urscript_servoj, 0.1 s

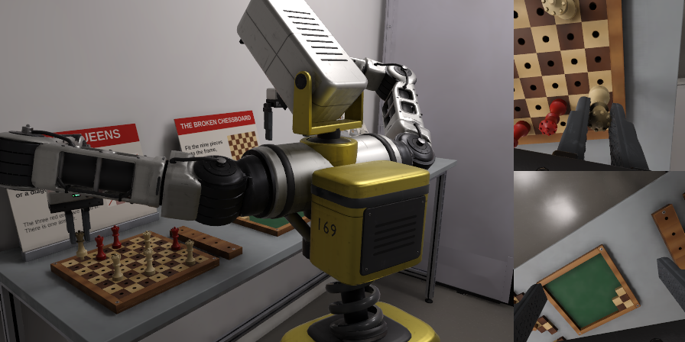R joints 128 39 -95 99 -58 103 -117, 387 -154 314, 0 0 -100, 0 100 0, 110. L joints 114 63 -119 91 -79 82 -156, 460 378 107, 0 -1 -100, 0 100 -1, 19. Torso joints 394. Base. Camera -553 506 488, 83 -50 -23, -51 -86 0
servoj([2.2279, 0.6768, -1.6601, 1.7250, -1.0085, 1.8060, -2.0483]) # right
rq_move(0) # right
servoj([1.9832, 1.1042, -2.0697, 1.5878, -1.3818, 1.4397, -2.7170]) # left
rq_move(210) # left
set_torso([0.394])
set_base([0.000, 0.000, 0.0000])

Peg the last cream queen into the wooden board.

servoj([1.9484, 1.1070, -2.0756, 1.5900, -1.3998, 1.4020, -2.7160]) # left
rq_move(255) # left
